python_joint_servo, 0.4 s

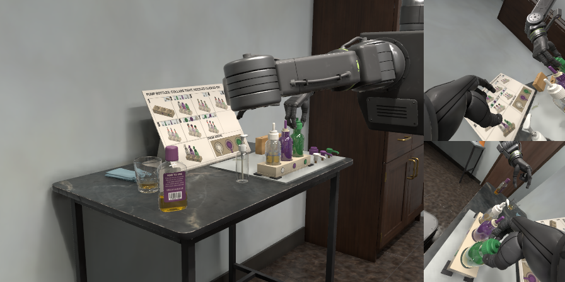R joints 107 56 -116 117 110 -41 -30, 440 -129 151, 0 0 -100, 21 98 0, 28, tips 13 18 105, 20 58 105, 6 59 106, -9 36 48, -18 35 43. L joints 75 77 -89 134 10 -16 70, 475 140 222, 48 -43 -77, -57 52 -64, 25, tips 6 -21 104, 17 -79 105, 5 -37 53, -9 -36 47, -17 -35 42. Torso joints 652. Base. Camera -310 1153 397, 65 -73 -20, -75 -66 -1
right.servo_j([1.859, 0.978, -2.032, 2.042, 1.928, -0.714, -0.516])
right.gripper.move(0.028)
right.move_thumb(0.013, 0.018, 0.105)
right.move_index(0.020, 0.058, 0.105)
right.move_middle(0.006, 0.059, 0.106)
right.move_ring(-0.009, 0.036, 0.048)
right.move_little(-0.018, 0.035, 0.043)
left.servo_j([1.314, 1.347, -1.551, 2.341, 0.183, -0.286, 1.228])
left.gripper.move(0.025)
left.move_thumb(0.006, -0.021, 0.104)
left.move_index(0.017, -0.079, 0.105)
left.move_middle(0.005, -0.037, 0.053)
left.move_ring(-0.009, -0.036, 0.047)
left.move_little(-0.017, -0.035, 0.042)
torso.move(0.652)
base.move(0.000, 0.000, 0.000)

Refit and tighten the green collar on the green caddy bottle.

right.servo_j([1.836, 0.958, -2.013, 1.998, 1.972, -0.727, -0.550])
right.gripper.move(0.012)
right.move_thumb(0.014, 0.033, 0.102)
right.move_index(0.019, 0.051, 0.104)
right.move_middle(0.005, 0.051, 0.103)
right.move_ring(-0.009, 0.036, 0.047)
right.move_little(-0.019, 0.035, 0.043)
left.servo_j([1.313, 1.347, -1.551, 2.340, 0.182, -0.285, 1.229])
left.move_index(0.017, -0.078, 0.105)
left.move_ring(-0.009, -0.035, 0.047)
left.move_little(-0.018, -0.035, 0.042)
